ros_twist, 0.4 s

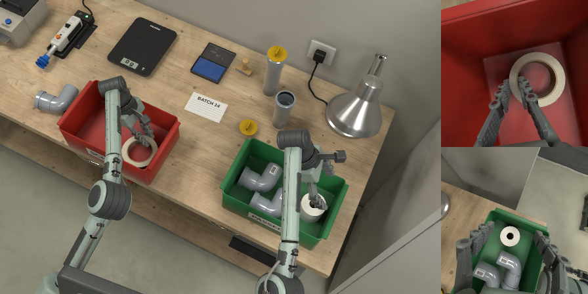R 681 -283 192, 9 -49 -86, -98 -17 0, 88. L 653 273 35, 0 -32 -95, -100 0 0, 19. Camera 120 -221 1376, 41 18 -89, 45 -89 2

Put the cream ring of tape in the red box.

right_twist: {linear: {x: 0.000, y: 0.000, z: 0.000}, angular: {x: 0.00, y: 0.00, z: 0.00}}
right_gripper: {position: 0.088}
left_twist: {linear: {x: 0.000, y: 0.000, z: -0.008}, angular: {x: 0.00, y: 0.00, z: 0.00}}
left_gripper: {position: 0.041}
